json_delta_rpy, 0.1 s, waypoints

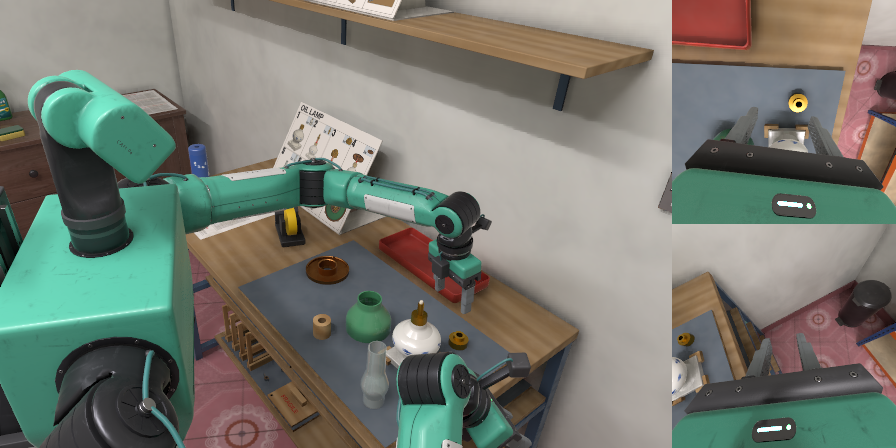R 597 -223 168, 70 4 -71, 5 -100 0, 37. L 671 132 125, 12 3 -99, 26 -97 1, 75. Camera 220 -636 821, 21 83 -52, 97 -24 1

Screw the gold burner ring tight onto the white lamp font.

{"right": {"position": {"x": 0.0, "y": 0.4, "z": -0.1}, "rotation": {"roll": -0.1, "pitch": -0.1, "yaw": 0.7}}, "left": {"position": {"x": 14.2, "y": -32.7, "z": -51.4}, "rotation": {"roll": -1.3, "pitch": 6.5, "yaw": 0.8}}}
